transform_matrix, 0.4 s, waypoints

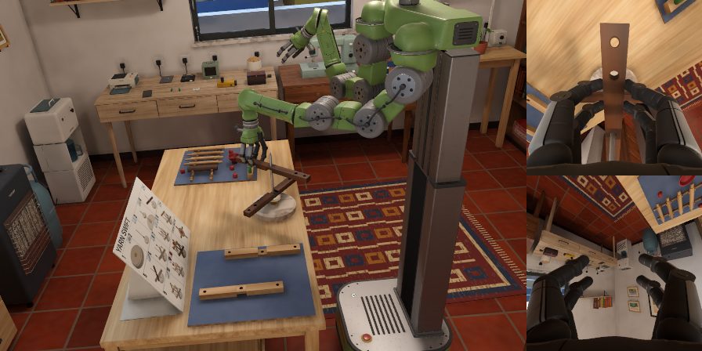R 364 -654 466, 54 -47 -69, 66 75 0, 70, tips 18 -43 147, 18 43 146, -18 43 146, -18 -43 147. L 554 -135 199, -1 2 -100, -66 -75 0, 23, tips 19 19 146, 18 -21 146, -18 -20 146, -18 19 146. Base. Camera 538 1445 1032, -1 -87 -50, -100 5 -7
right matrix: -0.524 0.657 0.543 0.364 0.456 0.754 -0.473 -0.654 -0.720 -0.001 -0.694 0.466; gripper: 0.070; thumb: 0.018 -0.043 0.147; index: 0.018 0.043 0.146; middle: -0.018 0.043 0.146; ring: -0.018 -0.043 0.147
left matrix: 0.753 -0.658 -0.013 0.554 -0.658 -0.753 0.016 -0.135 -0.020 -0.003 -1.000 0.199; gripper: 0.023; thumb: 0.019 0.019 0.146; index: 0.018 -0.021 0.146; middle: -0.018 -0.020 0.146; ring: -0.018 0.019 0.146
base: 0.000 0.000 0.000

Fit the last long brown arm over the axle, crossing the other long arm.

right matrix: -0.524 0.657 0.542 0.364 0.455 0.754 -0.474 -0.654 -0.720 -0.002 -0.694 0.466; thumb: 0.018 -0.042 0.147
left matrix: 0.754 -0.657 -0.012 0.554 -0.657 -0.754 0.015 -0.134 -0.018 -0.003 -1.000 0.133; gripper: 0.009; thumb: 0.018 -0.005 0.135; index: 0.018 0.013 0.129; middle: -0.018 0.016 0.127; ring: -0.018 -0.012 0.131
